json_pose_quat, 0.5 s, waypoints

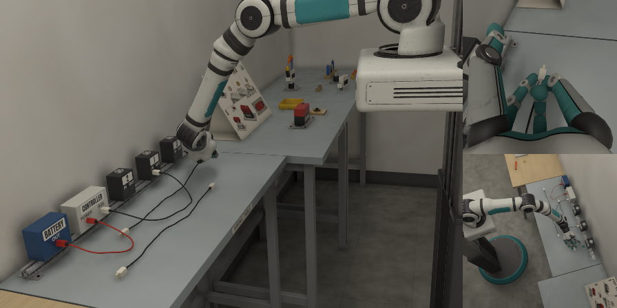R 678 -341 60, 13 -83 -54, -57 38 -73, 68, tips 0 -91 147, -13 4 123, 9 11 148, 13 -17 92, -8 -7 148. Base. Camera 145 1174 610, 26 -91 -33, -96 -25 -7
{"arm": {"position": [0.678, -0.341, 0.060], "rotation": [0.089, 0.297, -0.825, 0.472], "gripper": 0.068, "thumb": [0.000, -0.091, 0.147], "index": [-0.013, 0.004, 0.123], "middle": [0.009, 0.011, 0.148], "ring": [0.013, -0.017, 0.092], "little": [-0.008, -0.007, 0.148]}, "base": [0.000, 0.000, 0.000]}

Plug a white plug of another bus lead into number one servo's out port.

{"arm": {"position": [0.603, -0.425, 0.078], "rotation": [-0.010, 0.342, -0.780, 0.525], "gripper": 0.054, "index": [-0.014, 0.004, 0.121], "middle": [0.000, 0.004, 0.143], "ring": [0.013, -0.017, 0.093], "little": [0.002, -0.001, 0.143]}}
